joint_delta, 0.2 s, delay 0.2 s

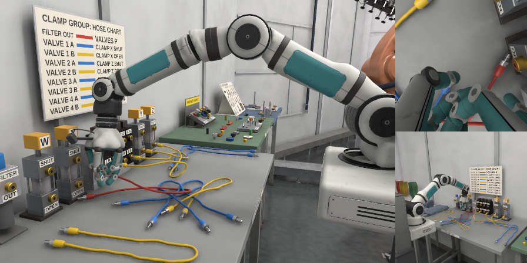R joints -12 53 62 14 65 78, 724 198 75, -4 21 -98, 31 -93 -21, 57, tips 0 -16 147, -20 7 93, 45 63 147, -9 13 147, 12 4 124. Torso joints 670. Base. Camera 159 806 393, 40 -89 -22, -91 -41 1

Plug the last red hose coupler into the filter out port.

R506519496519489482499t500501500i500500501m500500500r500500500l500500500 B500500500
